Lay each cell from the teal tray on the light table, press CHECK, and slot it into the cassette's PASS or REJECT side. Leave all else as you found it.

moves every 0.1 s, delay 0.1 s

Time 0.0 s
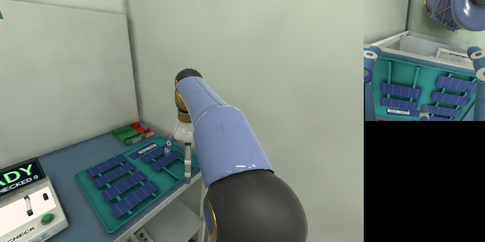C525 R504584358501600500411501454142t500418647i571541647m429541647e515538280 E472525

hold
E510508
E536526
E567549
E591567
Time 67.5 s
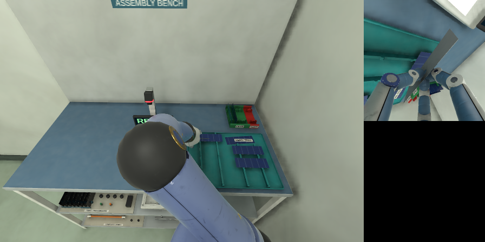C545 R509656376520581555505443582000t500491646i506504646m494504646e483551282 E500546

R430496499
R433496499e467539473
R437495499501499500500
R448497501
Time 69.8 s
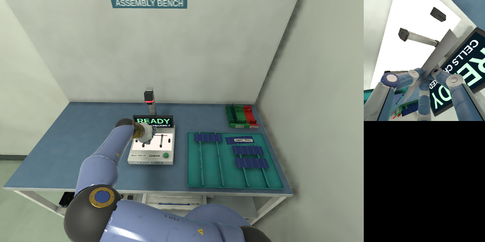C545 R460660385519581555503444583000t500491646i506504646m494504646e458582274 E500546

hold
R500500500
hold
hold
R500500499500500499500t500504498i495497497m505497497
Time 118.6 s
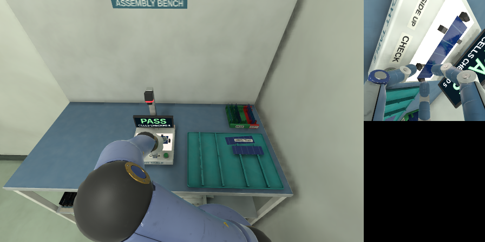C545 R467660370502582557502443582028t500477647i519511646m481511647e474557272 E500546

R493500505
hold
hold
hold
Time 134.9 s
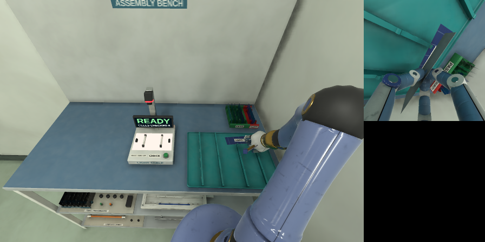C545 R583664374494583555503445584000t500492647i506505646m493504646e563546300 E500546

R462481501494500500500i494495496
R449489501493499500500
R440495501494500500500
R437497500494500501500
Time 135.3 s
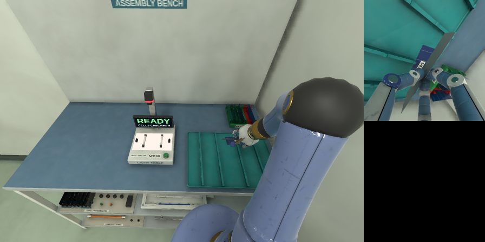C545 R565657374494588547503453588000t500492647i506504646m494504646e550540297 E500546

R436498500495500501500
R435498500496500500500
R434496500497500500500
R434495500
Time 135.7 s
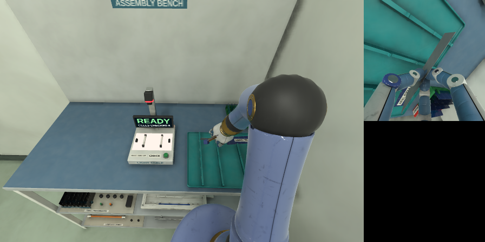C545 R538656374494591542503458591000t500492647i506504646m494504646e534538296 E500546

R434495500
R434496499
R434497499502500501500
R434496499504500501500
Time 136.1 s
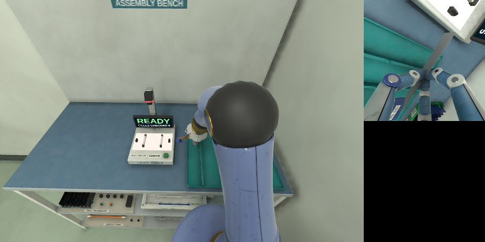C545 R510654375493591541503459591000t500492647i506504646m494504646e518539293 E500546

R434495499505499500500
R434495500505499500500
R437496499506500501500e454516479
R442498499507500501500e456518478
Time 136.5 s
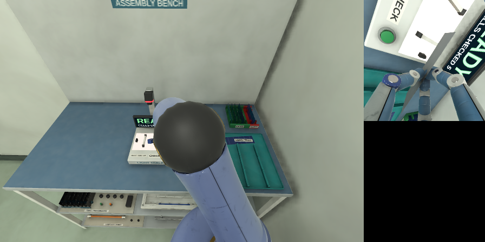C545 R482652376493588547503453588000t500492647i506504646m494504646e500542287 E500546

R452500501507500500500e465518484
R465504505506500500500e474516492
R479508511505499501500
R490510514504499501500
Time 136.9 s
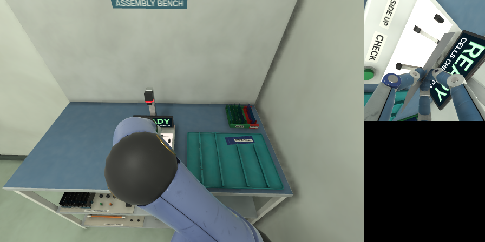C545 R463653377493583555503445584000t500492647i506504646m494504646e484550280 E500546

R497507510
R500502503501500500500
hold
hold
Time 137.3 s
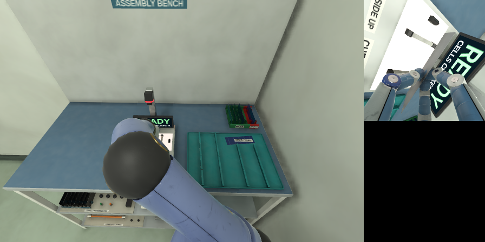C545 R462656381493582557503443582000t500492647i506504646m494504646e481554283 E500546

hold
hold
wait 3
R500502503498499500500
R500504506496498500500
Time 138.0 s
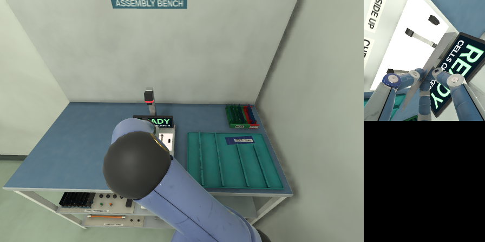C545 R462656381493582557503443582000t500492647i506504646m494504646e481553283 E500546

R500507508
R500509507498499501500
R500509505
R501507504500500500500
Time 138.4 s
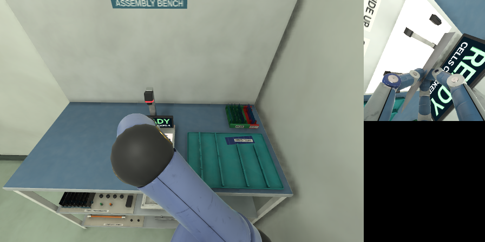C545 R462659383492584553501446584000t500492647i506504646m494504646e483555289 E500546

R500505502
R499503500
hold
hold
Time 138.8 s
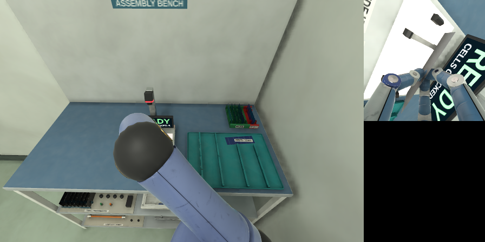C545 R462661385492584553501446584000t500492647i506504646m494504646e482556290 E500546

hold
R500501499t500503498i497498498m503498498
Rt500499500i499500500m501500500
R500501499i501500500m499500500
R500501499t500499500i502501500m498501500
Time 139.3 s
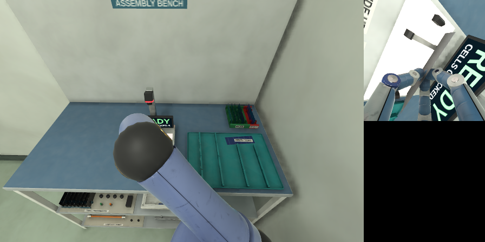C545 R462662384492584553501446584001t500491647i506505646m493505646e482556291 E500546

R500501499t500498500i502501500
R500501498t500497500i503501500m497501500
R499504497502501500500t500492500i507504500m492504500
R499506496504502500500t500489499i510505500m490505500
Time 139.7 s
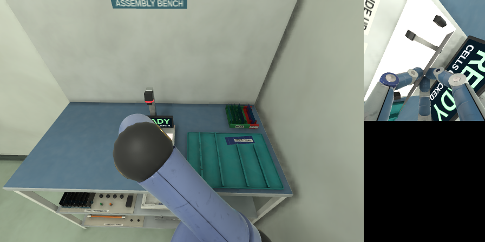C545 R461662384492584553501446584006t500488647i509506646m491506646e482556290 E500546

R499508495
R500510493502500499500t500496500
R501507491501500499500
R501502489
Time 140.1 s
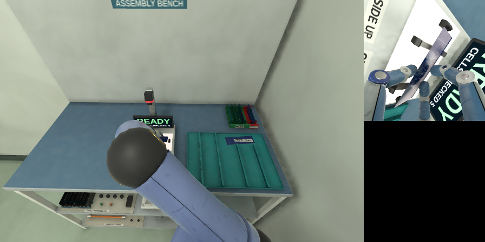C545 R461666382493582557502443582026t500478646i518511646m482510646e479558289 E500546

R502497487i501500500
R505493486
R513491484500501499500
R523490483500502497500
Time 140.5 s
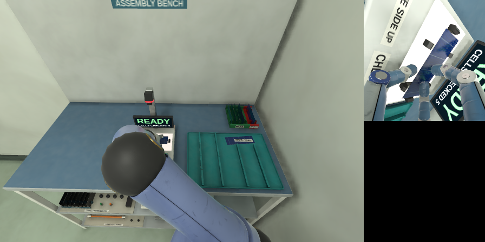C545 R462665376493582557502443582027t500478647i519511646m481511646e480556284 E500546

R530489480500503496500
R533490477499504495500
R527497483499503496500
R518506492
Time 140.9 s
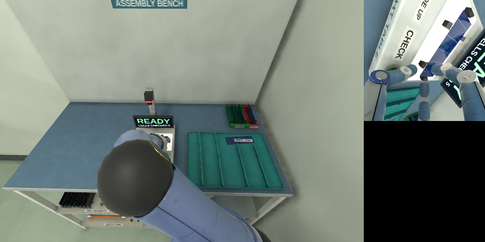C545 R474661367499582557502443582028t500478647i519511646m481511646e483550276 E500546

R510513498500501499500
R504515500
R501510500
hold
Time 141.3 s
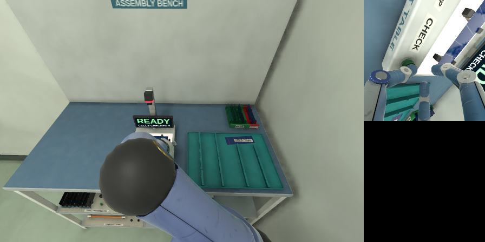C545 R479665365501582557503443582027t500479646i519511646m481511646e483550278 E500546

R500493501t500497501
R496484502t500496501
R481482507
R465487513t500499500
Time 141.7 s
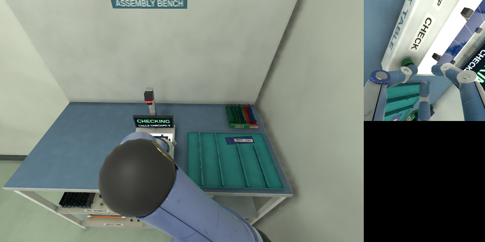C545 R478662365501582557503443582027t500478646i519511646m481511646e483550276 E500546

R460496519
R465502520t500501500
R480502513
hold
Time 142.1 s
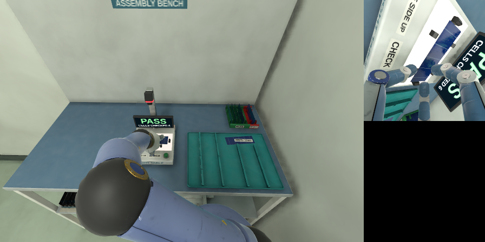C545 R464660373502582557503443582028t500477646i519511646m481511646e474558274 E500546

R500499500
hold
R499501501500500499500t500497500i503502500m497502500
R496503503500504494500t500496500i504502500m496502500
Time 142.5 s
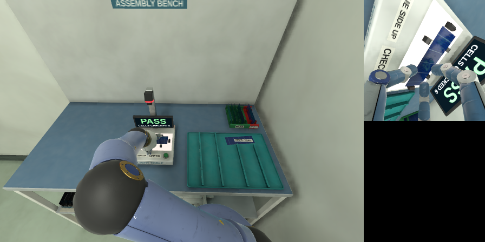C545 R462660374502582557503443582028t500478647i519511646m481511646e473559274 E500546

R492504504500508490500t500496500
R488506505501510486500
R488507507501511484500
R488508507500510484500
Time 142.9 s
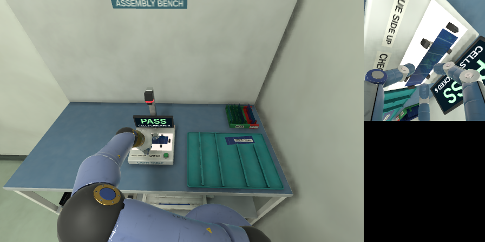C545 R459662376518581556503443582036t500474647i523513646m478513646e461574269 E500546

R490508507500509487500
R495508507500506492500
R499508507
R501505507
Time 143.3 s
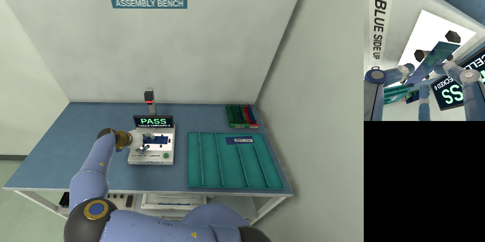C545 R456665378540576551503443582036t500474647i523513646m477513646e454592272 E500546

R500502508
R499500508
R500499507
R500499504
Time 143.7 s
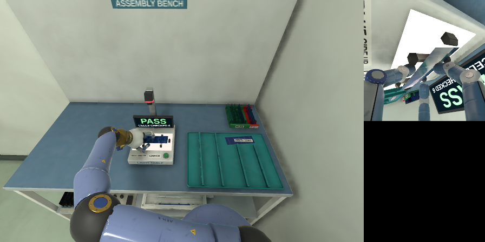C545 R456666382540576551503443582036t500475646i523513646m477513646e454594276 E500546

hold
hold
hold
R500496501t500504500i496498500m504498500
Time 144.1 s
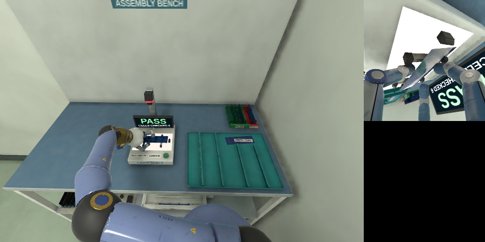C545 R456666383540576551503443582036t500474646i523513646m477513646e454594276 E500546

R501493502
R501493502t500505500i496498500e500500499
R501494501t500505500i496498500m504498500
R500494501t500505500i496498500m504498500
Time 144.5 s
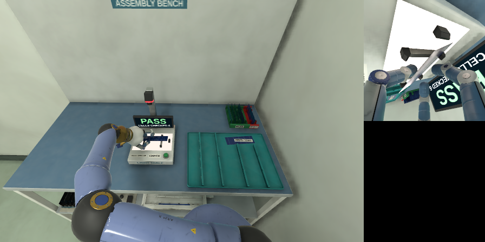C545 R456664383540576551503443582027t500479646i519511646m481511646e455593276 E500546

R501495501t500505500i496498500m504498500
R500496500t500505500i496498500m504498500
R500496500t500505500i496498500m504498500
Rt500505500i496498500m504498500
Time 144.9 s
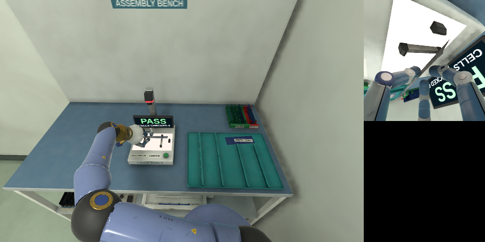C545 R456662383540576551503443582016t500485646i515508647m486508646e455593276 E500546

R501498501t500505500i496497500m504498500
R500498501t500505500i496497500m504498500
R500498500t500505500i495497500m504497500
Rt500505500i495497500m504497500
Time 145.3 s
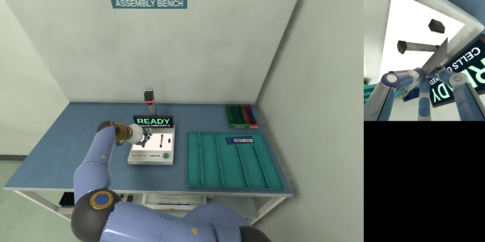C545 R456661384540576551503443582006t500491647i510506647m490506647e455592277 E500546

Rt500499500i495497500m500499500
Rt500503498i497498498m502498498
R500498500t500507496i494496495m506496496
R501490497t500508496i493495495m508496496
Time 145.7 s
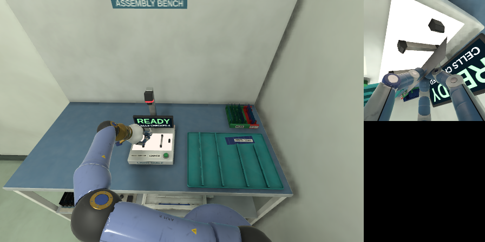C545 R456661384540576551503443582002t500491647i507505647m492505646e455592276 E500546

R504481494500498500500t500507497i494495496
R515478495498495500500m506496497
R528480499497492500500i495495497
R543487507495487499500
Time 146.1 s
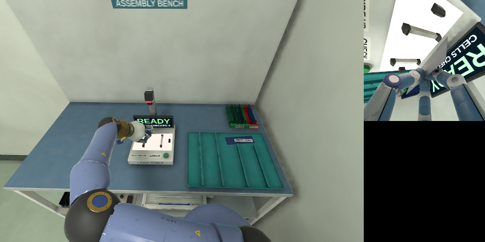C545 R460653382537577552499444583000t500493647i506505646m493505646e457586274 E500546

R556493512493483498500
R565497514493481498500
R570498514493479498500
R570497514493479497500
